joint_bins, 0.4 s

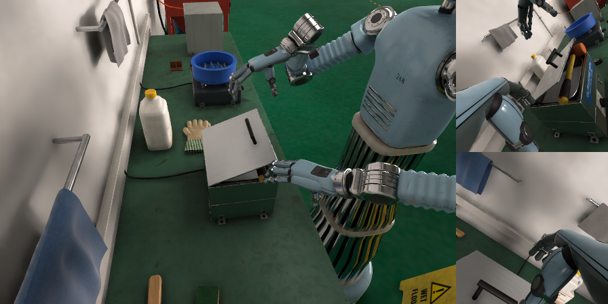R joints 39 28 -17 134 24 -112 48, 477 -95 421, 0 12 -99, 100 0 0, 108, tips 16 22 127, 25 155 127, 7 155 127, -11 156 122, -28 156 103. L joints 15 86 -33 119 103 -24 -31, 430 214 303, 6 -8 -99, -65 75 -10, 108, tips 16 -23 127, 25 -155 127, 7 -155 127, -12 -156 123, -28 -156 103. Torso joints 593. Camera 681 676 887, -11 -73 -67, -99 15 0

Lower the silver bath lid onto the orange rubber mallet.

done
